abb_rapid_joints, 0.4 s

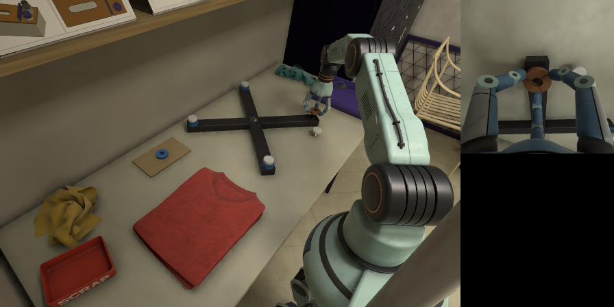R joints 55 64 52 4 61 -162, 383 -555 77, 0 1 -100, -26 97 1, 42, tips 0 -29 146, 25 15 146, -25 14 145. Torso joints 321. Base. Camera 64 472 761, 44 -57 -70, -77 -64 4
MoveAbsJ [55.1,64.3,52.5,4.1,61.4,-162.1], vmax, fine, tool0;
g_MoveTo 42.0;
Set_thumb [0.0,-29.2,145.8];
Set_index [25.2,15.4,145.9];
Set_middle [-24.7,13.9,145.4];
Set_torso [321.1];
Set_base [0.0,0.0,0.0];

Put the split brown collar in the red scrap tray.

MoveAbsJ [52.0,55.5,66.3,4.2,56.2,-159.4], vmax, fine, tool0;
g_MoveTo 27.2;
Set_thumb [0.0,-18.0,142.1];
Set_index [11.0,6.3,140.4];
Set_middle [-10.8,6.1,139.5];
Set_base [0.0,-0.2,0.0];
